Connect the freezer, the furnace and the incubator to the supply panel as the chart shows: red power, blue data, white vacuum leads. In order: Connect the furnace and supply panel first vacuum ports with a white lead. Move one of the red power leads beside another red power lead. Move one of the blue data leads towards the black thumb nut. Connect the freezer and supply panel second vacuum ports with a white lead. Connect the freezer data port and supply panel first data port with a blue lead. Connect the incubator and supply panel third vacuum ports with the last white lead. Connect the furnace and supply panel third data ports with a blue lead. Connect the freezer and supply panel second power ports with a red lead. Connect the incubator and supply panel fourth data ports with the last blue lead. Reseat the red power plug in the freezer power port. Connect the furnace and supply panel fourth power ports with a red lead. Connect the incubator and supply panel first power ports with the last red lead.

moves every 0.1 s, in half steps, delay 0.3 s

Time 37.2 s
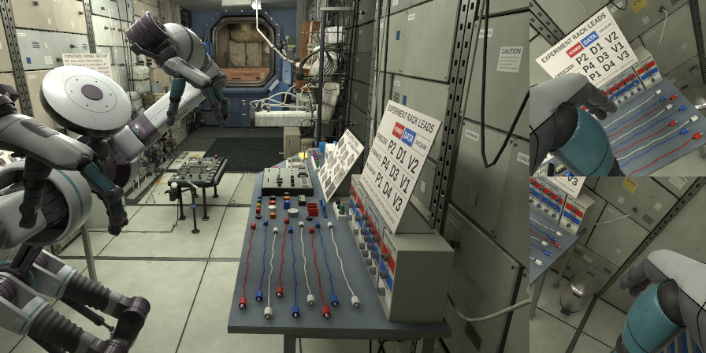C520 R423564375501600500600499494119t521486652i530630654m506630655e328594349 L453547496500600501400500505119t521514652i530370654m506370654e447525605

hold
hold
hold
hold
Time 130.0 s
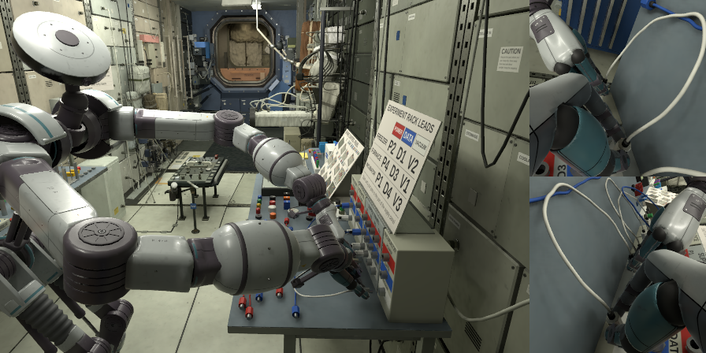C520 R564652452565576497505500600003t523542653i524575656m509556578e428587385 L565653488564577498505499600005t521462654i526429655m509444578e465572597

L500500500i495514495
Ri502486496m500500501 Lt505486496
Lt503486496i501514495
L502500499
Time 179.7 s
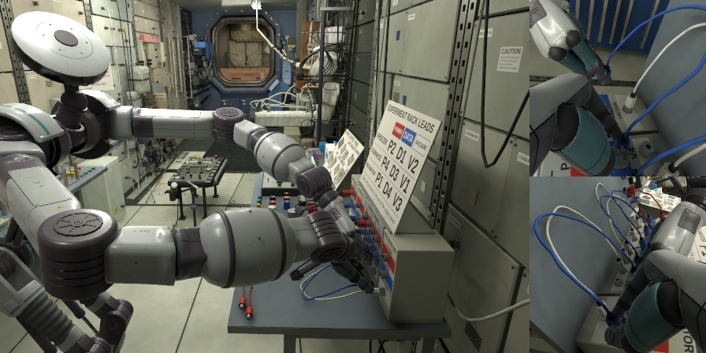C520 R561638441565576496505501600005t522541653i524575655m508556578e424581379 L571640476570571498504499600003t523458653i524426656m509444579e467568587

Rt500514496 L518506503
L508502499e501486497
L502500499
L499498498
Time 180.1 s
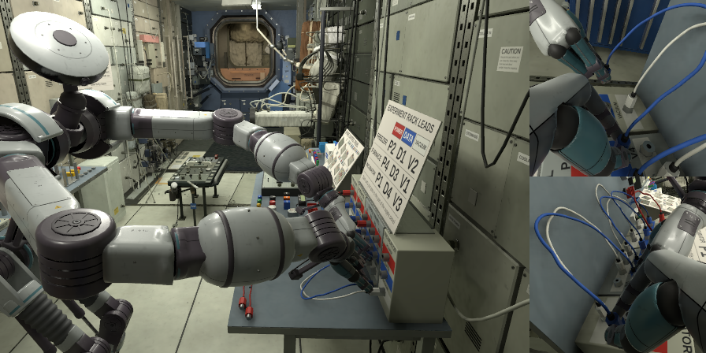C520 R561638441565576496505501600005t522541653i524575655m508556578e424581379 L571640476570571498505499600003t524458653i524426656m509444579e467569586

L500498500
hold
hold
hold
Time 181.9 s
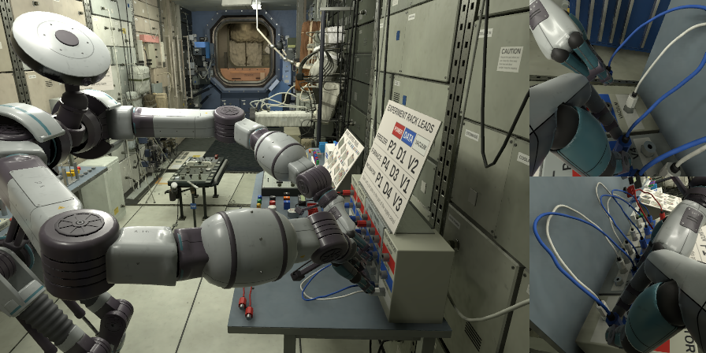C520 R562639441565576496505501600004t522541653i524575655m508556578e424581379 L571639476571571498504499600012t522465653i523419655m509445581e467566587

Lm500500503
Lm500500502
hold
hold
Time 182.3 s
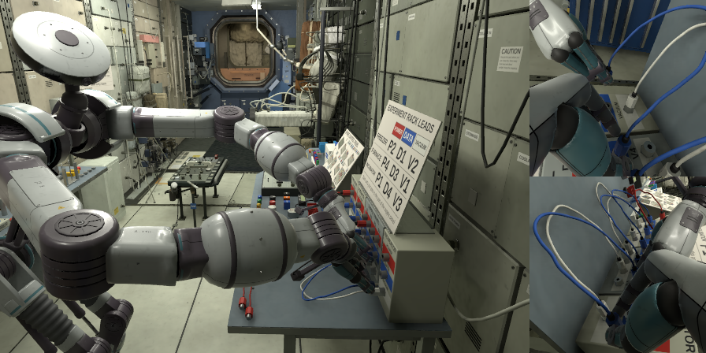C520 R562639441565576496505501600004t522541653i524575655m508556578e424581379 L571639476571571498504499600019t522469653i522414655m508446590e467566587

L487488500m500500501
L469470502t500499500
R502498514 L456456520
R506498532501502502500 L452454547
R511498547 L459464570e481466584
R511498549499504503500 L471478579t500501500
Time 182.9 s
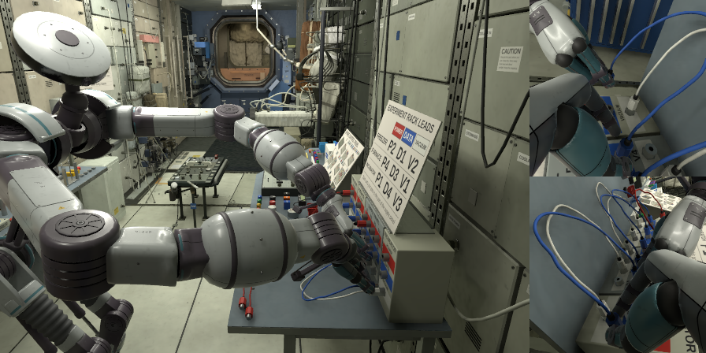C520 R562639441565576496505501600004t522541653i524575655m508556578e424581379 L568637476571570498504499600019t521469653i522415655m509446593e467564589

R511498541 L482488569
R507500529500502500500 L488492554
R504500513t502514496i502488497 L491494532501500502500
R499500504 L496498514
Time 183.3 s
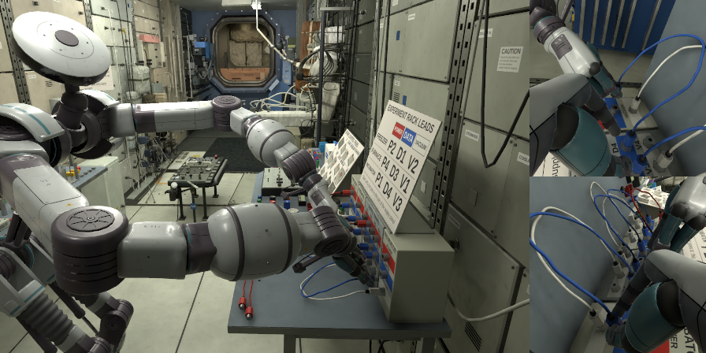C520 R564638449564577496506501600004t521541653i524575655m508556578e428580383 L560629488571570498504499600018t522469653i522415655m509446593e464558605

hold
hold
hold
R501500502 Lt499502501
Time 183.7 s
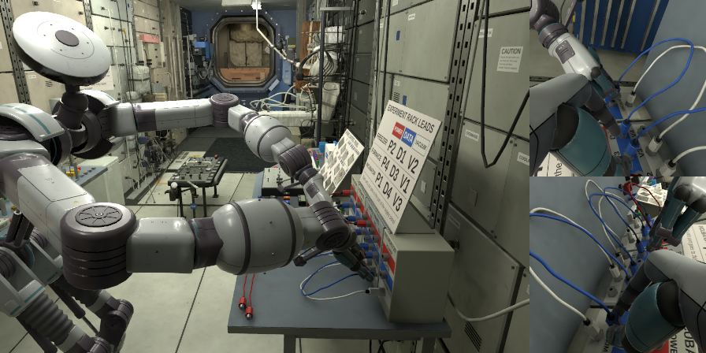C520 R565638452564577495507501600004t522541653i524575656m508556578e429580384 L558628495571571498504499600017t522468653i522415655m509446593e461557612

hold
R501500502
hold
hold
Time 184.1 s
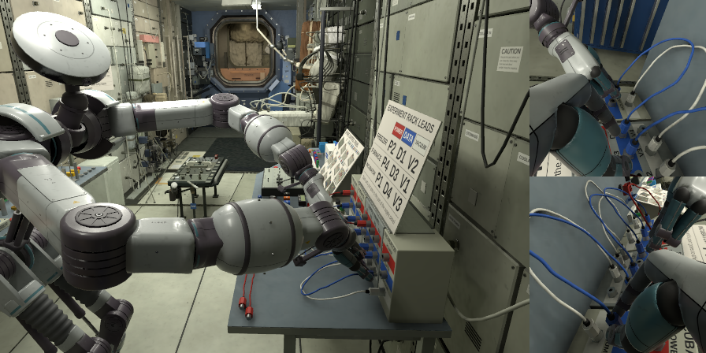C520 R565638453564577495507501600004t522541653i524576656m508556578e429580384 L558628495571571498504499600017t521468653i522415655m509446593e461557612

R506500500500502500500e503494503 Lt500502500
R510500499e506494506
R514500498e507498508
R512502498e504500507 Lt499503500
R511500501
R510498499
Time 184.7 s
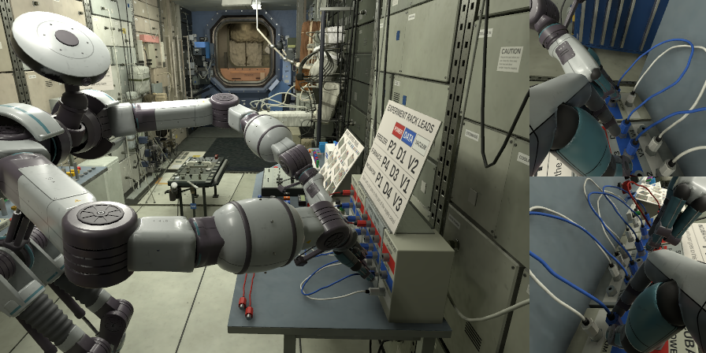C520 R566638453564577495508500600004t522541653i524576656m508556578e430579385 L558628495571571498504499600018t522468653i522415655m509446593e461557612

R510500499t503515496i502486496
R511504496t502517495i502483495
R510504497499502498500t503520493i503481493
Rt502521492i504478492
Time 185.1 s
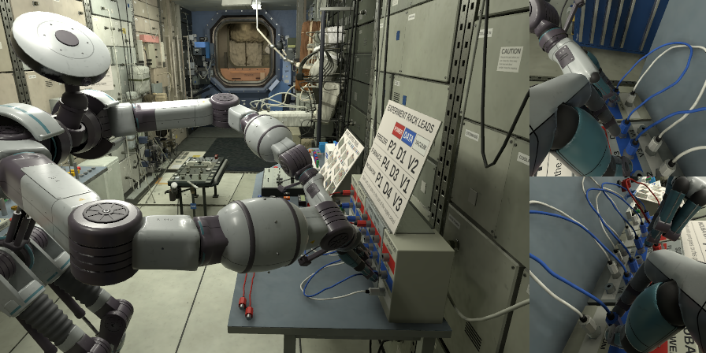C520 R568638452564577495508500600004t522541653i524576656m508556578e431579387 L558628495571571498504499600019t521469653i522415655m509446593e461557612

Rt502524491i504475491
R506502498500500500500t502526490i504473490
R506502498 Lt500502501
hold
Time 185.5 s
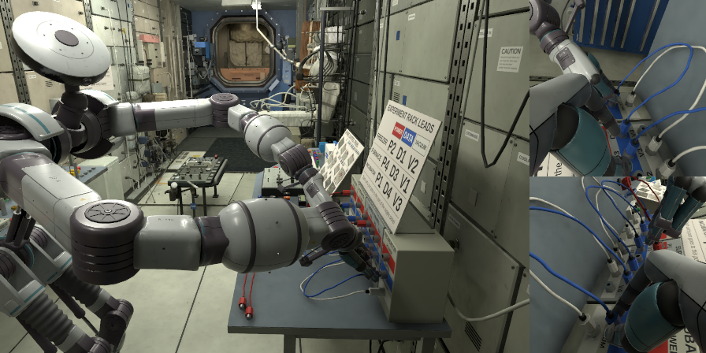C520 R569638452564576494509501600003t523542653i524576656m508556578e432579387 L558628495571571498504499600019t521469653i522415655m509446593e461557612

Rt502528489i505470488
R513502494t503531487i506467486
R520504491
R522508495500498500500t504532487i496468485 Lt500501500
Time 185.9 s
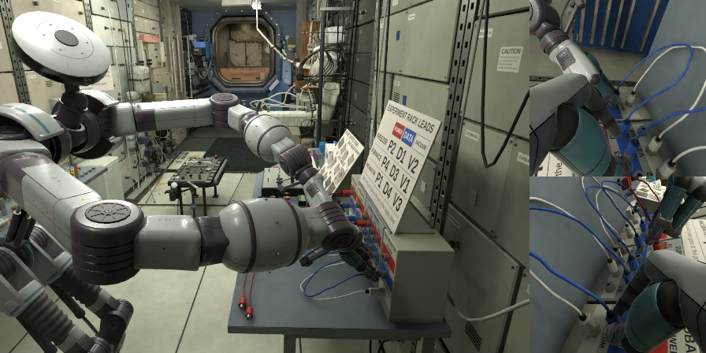C520 R569638452564577494508501600003t523543653i524576656m508556578e432580387 L558628495571571498504499600019t521469654i522415655m509446593e461557612

R529508493t503530488i501466484
Rt504530488 Lt500501499
R522506491
R515504493
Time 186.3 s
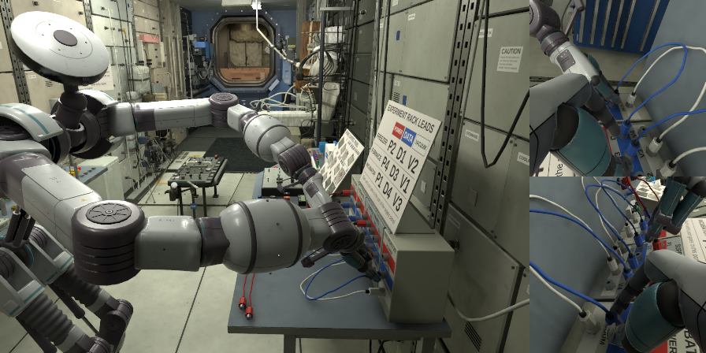C520 R570638452564577495508500600002t521543652i526575656m508556578e433581389 L558628495571571498504499600019t521470654i522415655m509446593e461557612

R508500498
R502498499 Lt500501500
R498498501
R498496501
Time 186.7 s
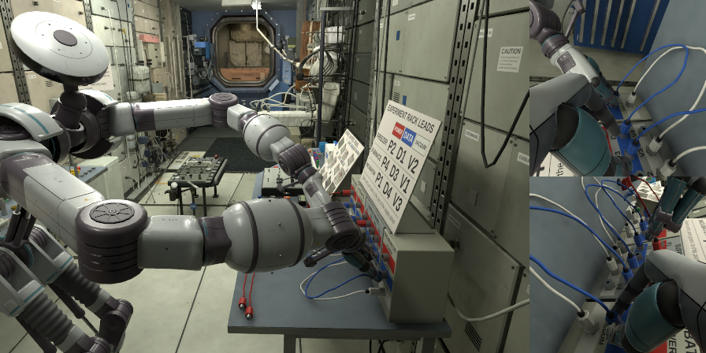C520 R570638452564577495507501600002t522543653i526575656m508556578e433581389 L558628496571571498504499600019t521469653i522415655m509446593e461557612

hold
hold
Lt498500501
hold
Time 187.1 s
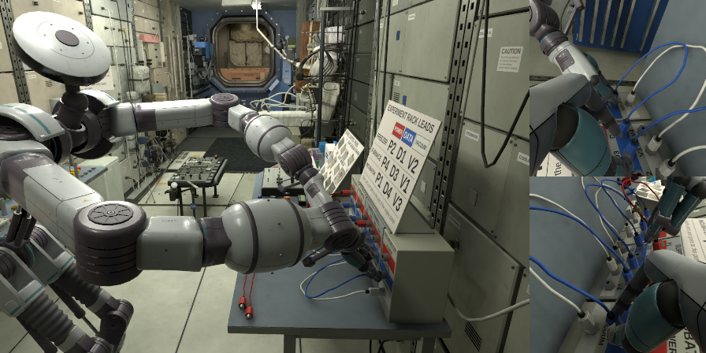C520 R570638452564577494508501600003t521543653i525575656m508556578e433580388 L558628495570571498503499600019t523470653i522415655m509446593e461557612

Lt498499501
hold
Lt497499500
hold
Rt503525491i503472489 Lt497497499i500502500
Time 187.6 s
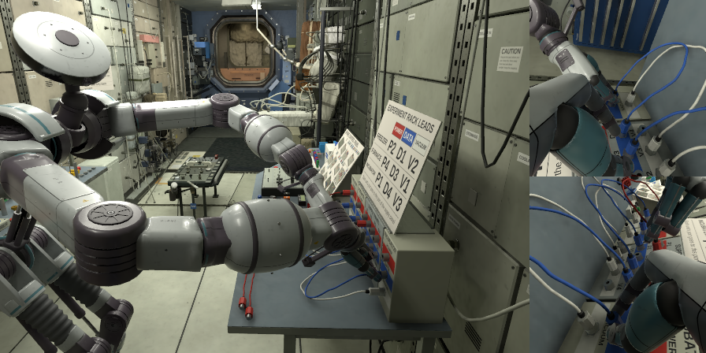C520 R570638452564577494508501600003t521543653i525575655m508556578e432580388 L558628495570571499503499600019t523469654i522415655m509446593e461557612

Rt501510497i501489497 L491492499t499495499
Rt501500500i501500500 L484484497t500491498i501507499m500500498
Ri501501500 L477478495t500499500i500501500m500499500
Rt500500499i501501500 L476478497i500501500
R500500500t499500500 L482482510494500502500m500500501
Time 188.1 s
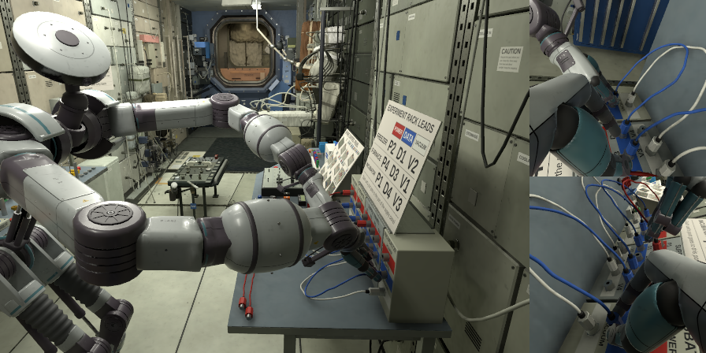C520 R570638452564577495508501600004t521542653i524576656m508556578e432580388 L557627495571571498503499600014t521466653i523416655m509446593e461557612

R498500501t499498500i500501500 L489486525489502504500e486494534
R484484501t499493500i499505499m500499504 L495490535485502505500e480498544
R467462502t500491500i498509498m500498508e480468469 L497488537482502504500e480498542
R441444500500502500500i498507499m500498509e461456450 L497496537483502505500
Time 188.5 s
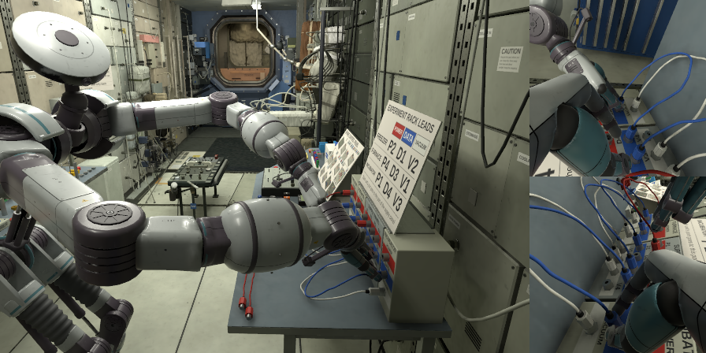C520 R570638452564576495508501600006t522540653i525578656m508556578e432580388 L553623496570571497503501600014t522466653i523418655m509445593e460555615

R420436498500504500500i499503500m500499509e446448437 L503498541483502505500
R402442496501506502500m500500503e434448431 L508504544483500505500
R396454496501510502500m500500503e428452433 L510506543482500504500
R400474496501520502500m500500503e431458442 L511506541482502504500
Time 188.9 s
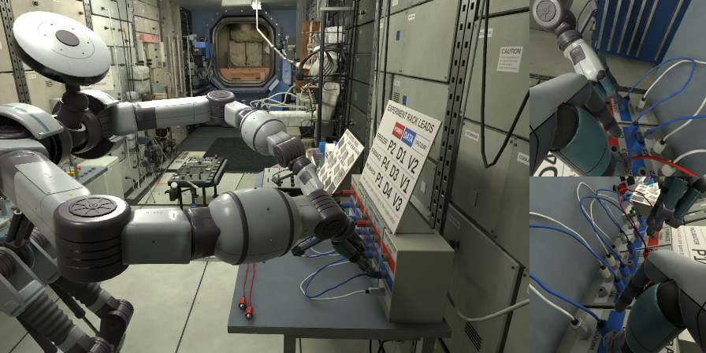C520 R562630452565576494509501600018t521532653i523586655m508554586e428575382 L553622503568573488505513599014t522466653i523418655m509446593e456555623

R405492499501528502500e436468451 L512506538482502504500
R411506499501534502500m500501503e449484464 L513510540482502504500
R418514501501536502500e457502472 L513510540484500503500
R427518500501538502500 L515512533486500502500
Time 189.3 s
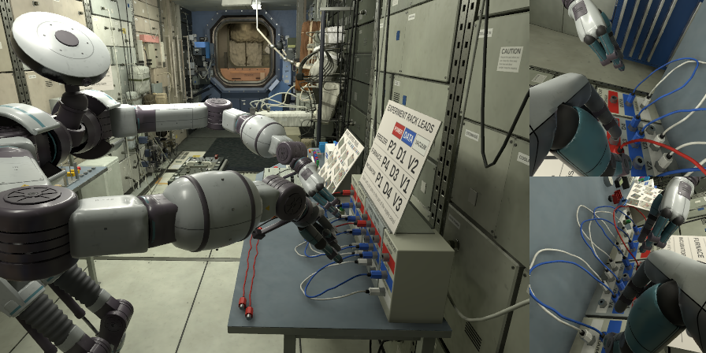C520 R542622451564576487519501598018t521531653i523586655m509554591e414565369 L554623511565573478505525597014t522466653i523418655m509446593e452564631

R430522499501540502500 L521518519488500502500
R434522498500540500500 L525526511490500503500
R439526499500542500500 L525526507492500502500
R441526500500542500500 L522524503494500502500
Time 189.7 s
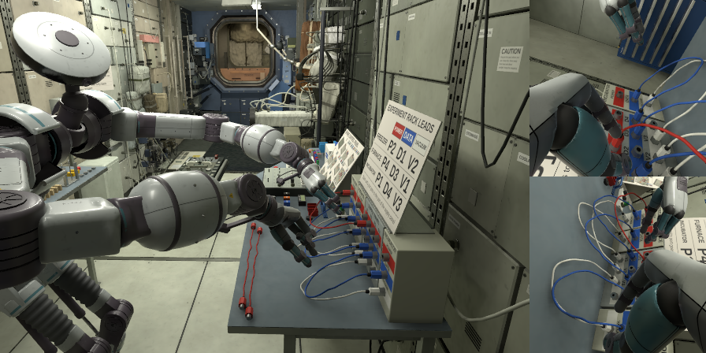C520 R525625450558576472543501590018t521531653i523585655m509555593e405565363 L557624517563571470504535594014t522466653i523418655m509446593e447579637

R444526501500542500500 L518520496
R446528501498540501500e514520510 L515516493
R449528499498540501500e522518516 L515514493
R452530501498542501500e527524519 L511514494
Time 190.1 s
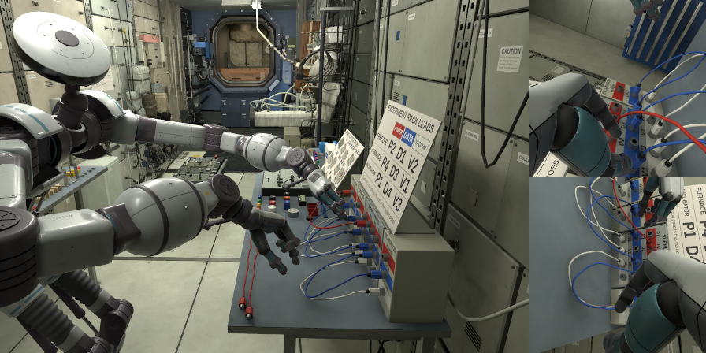C520 R513629449548577457567500574018t521531653i523585655m509555593e402571361 L561629518562571466504540592014t522466653i523418655m509446593e447590634

R456534501498542501500e533528525
R461534502496542501500
R465536501496542501500
R469538502499542503500
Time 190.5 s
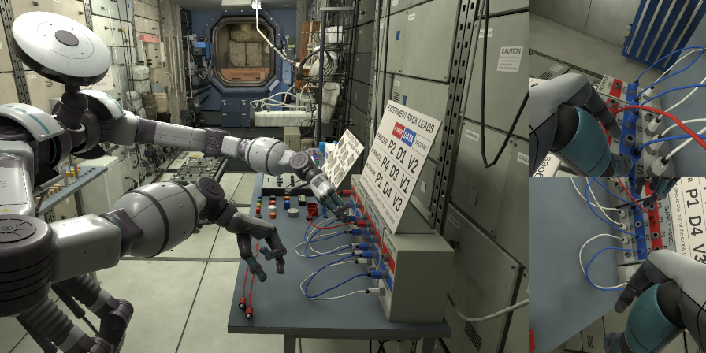C520 R502635449534577446585499552018t521531653i523585655m509555593e405575364 L564632517562571466504540592014t522466653i523418655m509446593e448593630

R475540500499542503500
R479538498496540501500e542530539
R479536500496536501500e539526538
R484528501496530501500
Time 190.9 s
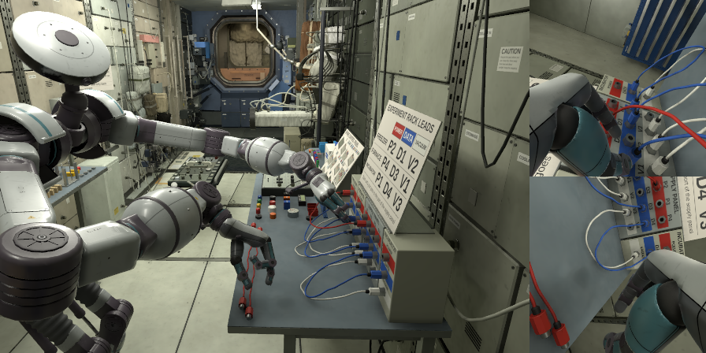C520 R494642448518577439597499526018t521531653i523585655m509555593e412582369 L564632517562571467504540592014t522466653i523418655m509446593e448593630

R487524500499524503500
R492514501499516503500
hold
hold
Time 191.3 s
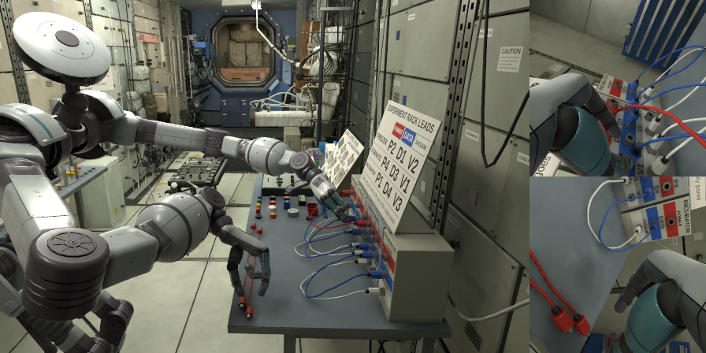C520 R490648448503576435600499503018t521531653i523585655m509555593e418587376 L564632517562571467504540592014t522466653i523418655m509446593e448593630

R500502500
hold
hold
hold
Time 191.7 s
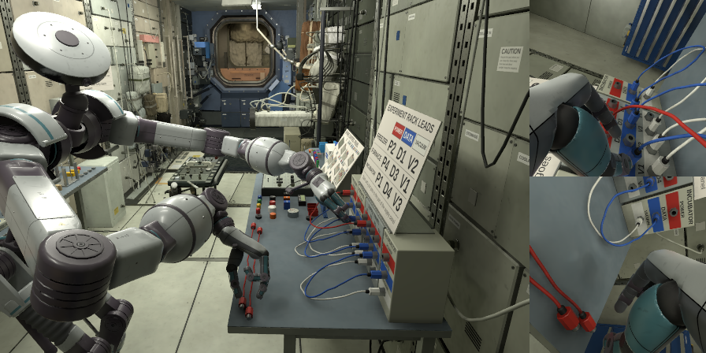C520 R489649448499576435600500498018t521531653i523585655m509555593e420589378 L564632517562571467504540592014t522466653i523418655m509446593e448593630

hold
R501500497
hold
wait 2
L513514494
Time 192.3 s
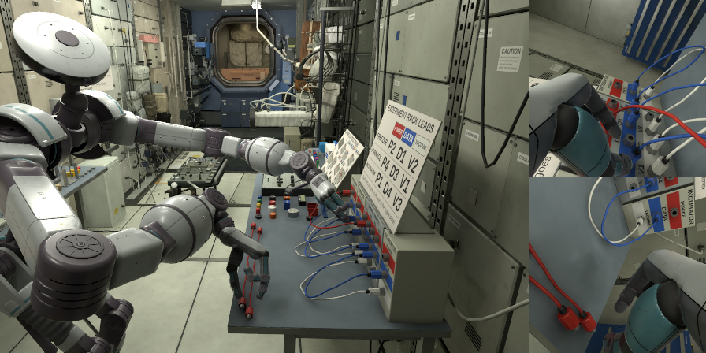C520 R489649448499576435600500498018t521531653i523585655m509555593e420589378 L564632517562571467504540592014t522466653i523418655m509446593e448593630

L523526486499502498500e509520470
L527536481e513528460
L526532483
L521528487
L516516491
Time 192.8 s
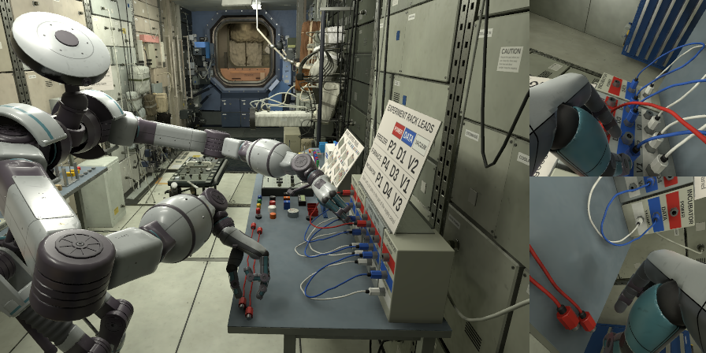C520 R489649448499576435600500498018t521531653i523585655m509555593e420589378 L566634516562571466505540592014t522466653i523418655m509446593e449595627

L506510494
hold
hold
hold
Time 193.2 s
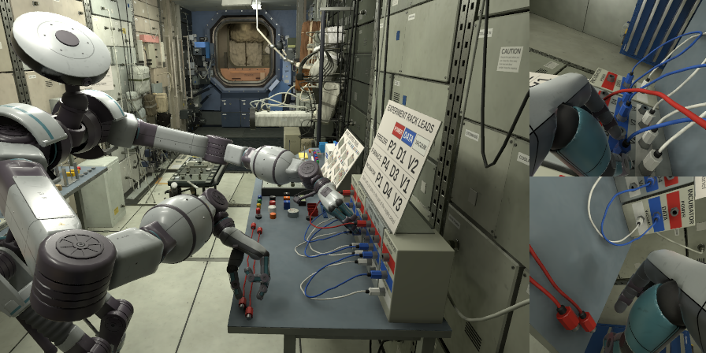C520 R489649448499576435600500498018t521531653i523585655m509555593e420589378 L571640513562570466505540592014t522466653i523418655m509446593e451600621

L501498502t500495500i501503500
L501496502t500494500i501505500
Lt500494500
Lt500500499i500505500
Li500504500
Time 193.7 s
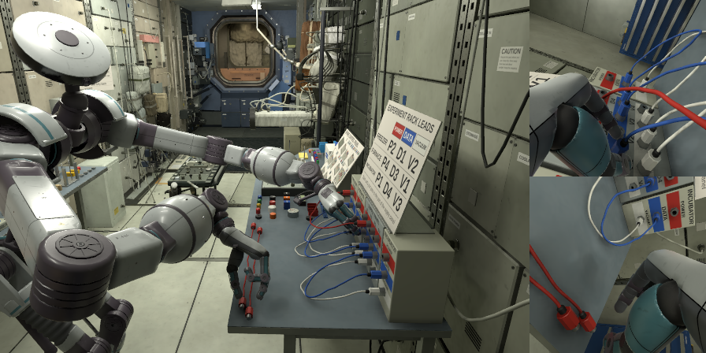C520 R489649448499576435600500498018t521531653i523585655m509555593e420589378 L571640513562570466505540592013t522465653i523418655m509446593e451600621

L500500500i500505500
Lt500494499i501504499
Lt501486497i502511496m500500497
Lt501484496i502513495m500501496
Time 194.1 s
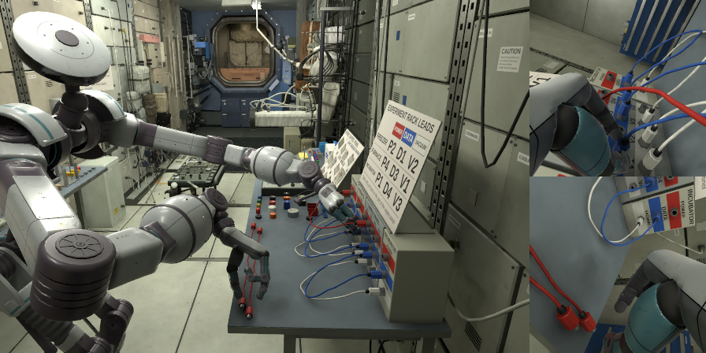C520 R489649448499576435600500498018t521531653i523585655m509555593e420589378 L571640513562570466505540592008t522463653i524424655m509446593e451600621

Lt501485496i502514495
Lm500500496
Lm500500496
Lm500500496
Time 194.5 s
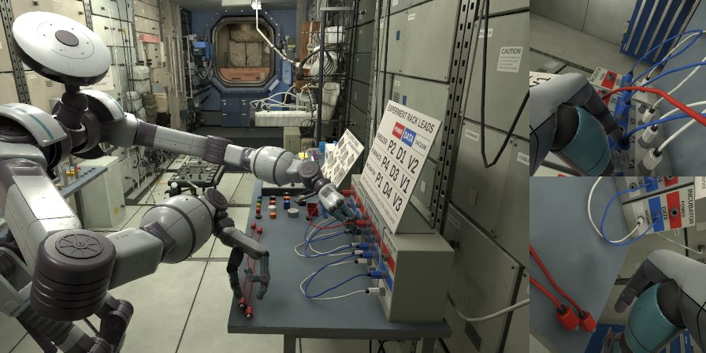C520 R489649448499576435600500498018t521531653i523585655m509555593e420589378 L571640513562570466505540592004t522460653i524426655m509446590e451600621

L500502500500496500500t502483495i503517494m500500496
L501504497500490500500t502482495i503518494m500500496
L506504498500488500500m500500496
L513506500m500500496
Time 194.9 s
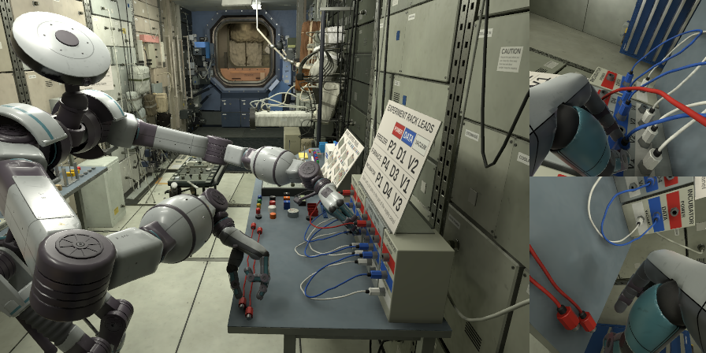C520 R489649448499576435600500498018t521531653i523585655m509555593e420589378 L571640513562570466505540592004t522460653i524426655m509446585e451600621

L520508502t502479493i504522492m500499497
L524510503t502476491i504525490
L524510503t502473490i505527488m500498499
L524512503t502469488i505530487
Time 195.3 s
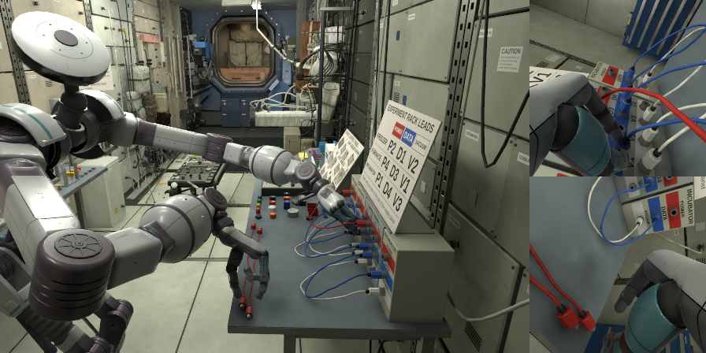C520 R489649448499576435600500498018t521531653i523585655m509555593e420589378 L571640513564570469500540592003t522459653i524426655m509446580e451598622

L518510503t502470488
L504508499
L501502497
L497500499
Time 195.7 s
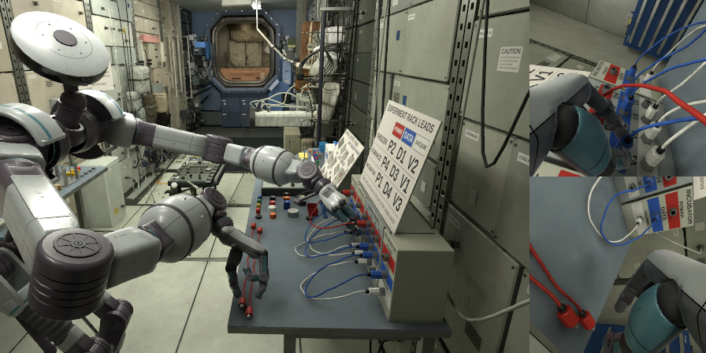C520 R488649448499576435600499498018t521531653i523585655m509555593e420589378 L573639513564570469500540592003t525459653i530426655m509444579e451599620

L495500497
hold
hold
hold
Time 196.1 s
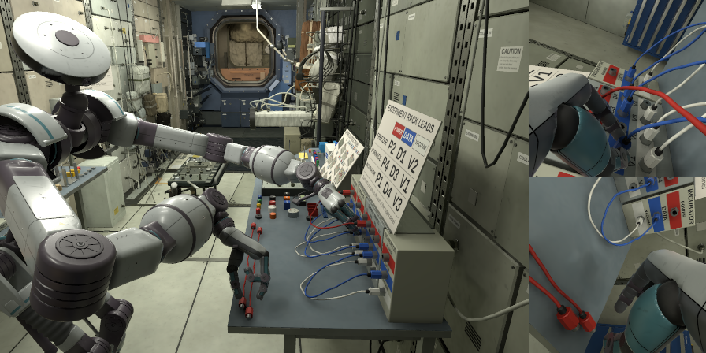C520 R489650448499576435600500498018t521531653i523585655m509555593e420589378 L572640513564570470499540592003t522458652i527426655m509444579e451598622

L501500496500494500500e506478504
L503502497500488500500
L510504499
L519508500
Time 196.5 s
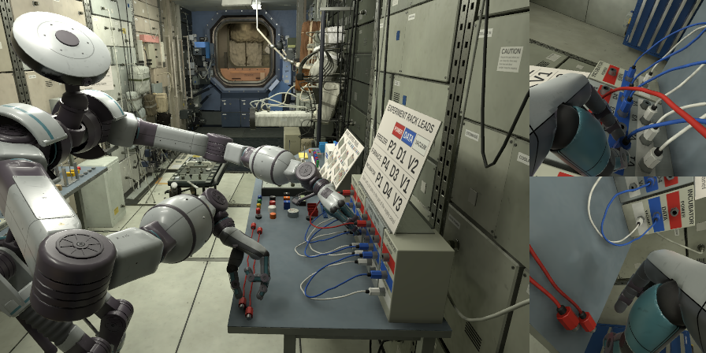C520 R489649448499576435600500498018t521531653i523585655m509555593e420589378 L572640513565570470499540592003t522458652i526426655m509444579e451598622

L525510500
L528512502
L528512502
hold
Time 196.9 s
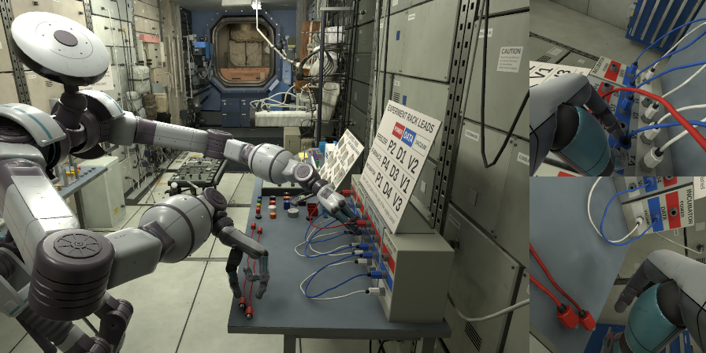C520 R489649448499576435600500498018t521531653i523585655m509555593e420589378 L572640513566570473495540591003t522458652i527426655m509444579e452594622

L516506499
L506500498
L501500497
L499498496
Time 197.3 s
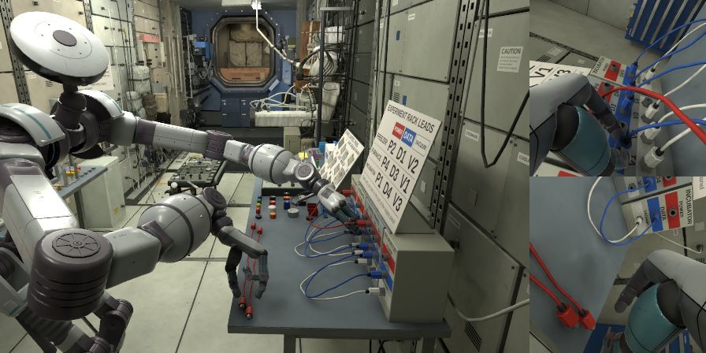C520 R488649448499576435600499498018t521531653i523585655m509555593e420589378 L572640513565571473495540592003t523458652i527426655m509444579e452595621

L499498496
hold
hold
Lt502484495i501516494
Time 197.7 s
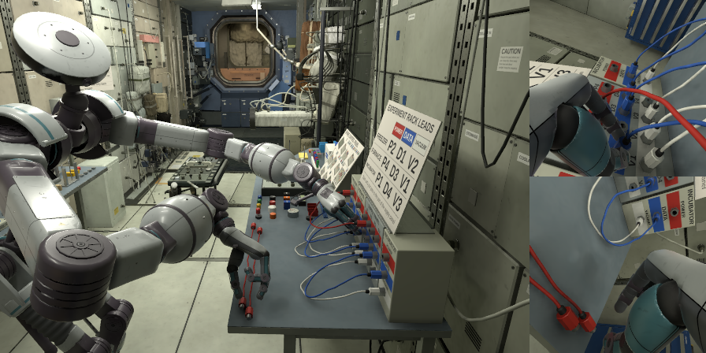C520 R489649448499576435600500498018t521531653i523585655m509555593e420589378 L572639513566571473494540592003t522458652i527426655m509444579e452593623

L499498498t501500500i500501500
Lt500501500i500499500
hold
Lt500499500i500499500
Lt500500499i500499500
Lt501503500i500495500m500500501
Lt500505500i498494500m500501506
Lt500505500i497495500m500500507
Lt500503500m500500507
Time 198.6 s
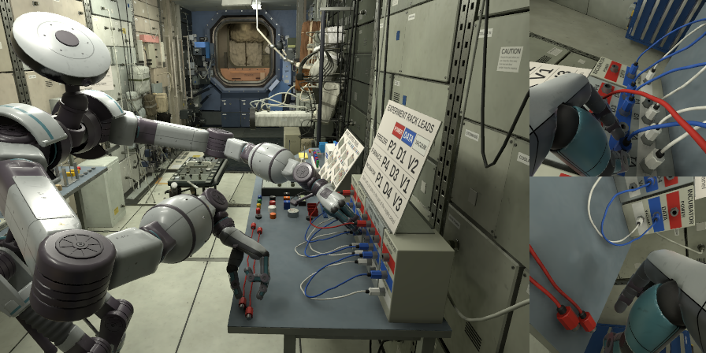C520 R489649448499576435600500498018t521531653i523585655m509555593e420589378 L572639513566570473494540592007t521462653i526424655m509444579e452593623

Lt500501500i498499500m500500507
Lm500502505
Lm500501505
hold
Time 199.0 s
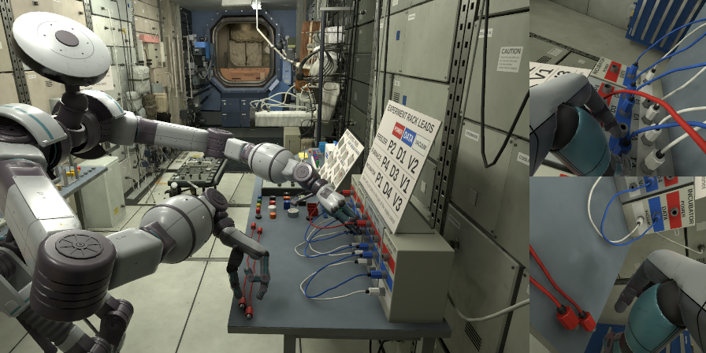C520 R489649448499576435600500498018t521531653i523585655m509555593e420589378 L572639512566570473494540592015t521467653i524419655m509444585e452593623

L492492502
L480478509m500500501
L464458518e493436544
L451442524500498500500e487406559
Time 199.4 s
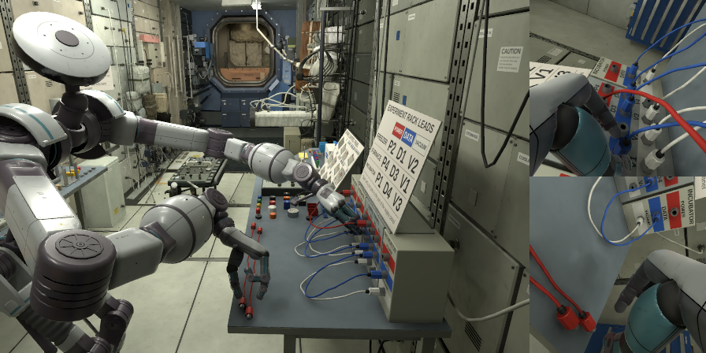C520 R489649448499576435600500498018t521531653i523585655m509555593e420589378 L572639512566570473494540592015t521467653i523418655m509446592e452593623

L448432529e487388557
L455436531501496502500e486382547
L467444529503496501500e489390531
L476458522503496503500
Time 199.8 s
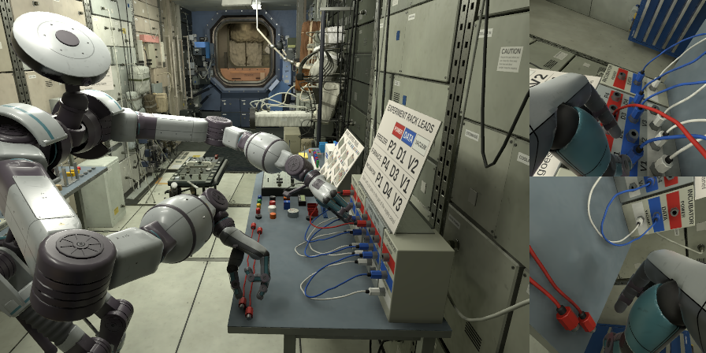C520 R489649448499576435600500498018t521531653i523585655m509555593e420589378 L564630516567570474493540591015t521467653i523418655m509446592e450582631

L484476516
L494486506
hold
hold
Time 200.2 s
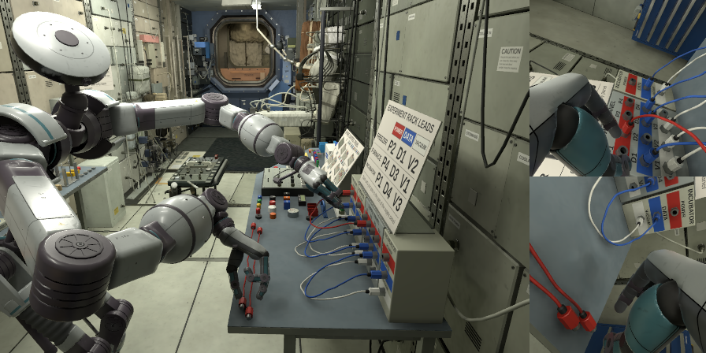C520 R489650448499576435600500498018t521531653i523585655m509555593e420589378 L558620522567571477490539592015t521467653i523418655m509446592e448559638

R500500500
L501502497
L506510494500504500500
L512522492500508500500
